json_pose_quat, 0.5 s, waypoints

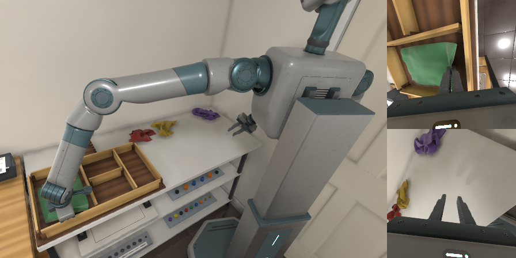R 494 -29 79, 47 33 -82, -43 -72 -54, 34. L 34 863 30, 34 16 -93, -84 -38 -37, 4. Base. Camera -566 563 855, 79 -24 -56, -21 -97 12
{"right": {"position": [0.494, -0.029, 0.079], "rotation": [0.239, -0.909, 0.287, -0.184], "gripper": 0.034}, "left": {"position": [0.034, 0.863, 0.030], "rotation": [0.160, -0.825, 0.531, -0.103], "gripper": 0.004}, "base": [0.000, 0.000, 0.000]}

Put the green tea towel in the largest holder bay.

{"right": {"position": [0.494, -0.028, 0.079]}, "left": {"position": [0.034, 0.863, 0.024], "rotation": [0.189, -0.820, 0.526, -0.122], "gripper": 0.019}}
